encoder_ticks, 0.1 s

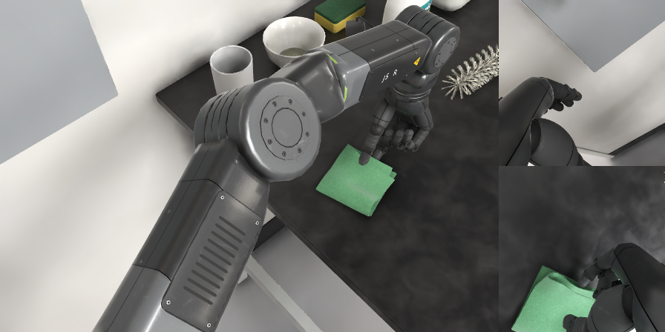R joints 119 59 115 39 -137 -76 -5, 195 -769 939, -7 63 -78, 9 -77 -63, 24, tips 15 20 125, 15 74 126, 7 44 73, -10 40 64, -21 40 56. L joints 118 9 -87 113 80 -96 104, 364 -64 1105, 0 0 -100, -100 0 0, 96, tips 15 12 123, 21 -106 124, 4 -106 125, -13 -107 122, -28 -104 102. Torso joints 289. Camera -96 -331 1605, 49 -33 -80, -64 -77 -7
3405,2725,3352,2492,484,1187,1993,24,15,20,125,15,74,126,7,44,73,-10,40,64,-21,40,56,3393,2145,1059,3334,2962,961,3230,96,15,12,123,21,-106,124,4,-106,125,-13,-107,122,-28,-104,102,289

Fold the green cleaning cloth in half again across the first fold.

3379,2758,3360,2394,484,1139,2029,25,15,19,124,15,74,126,7,43,74,-10,40,66,-21,40,58,3393,2145,1059,3334,2962,961,3230,96,15,12,123,21,-106,124,4,-106,125,-13,-107,122,-28,-104,102,289
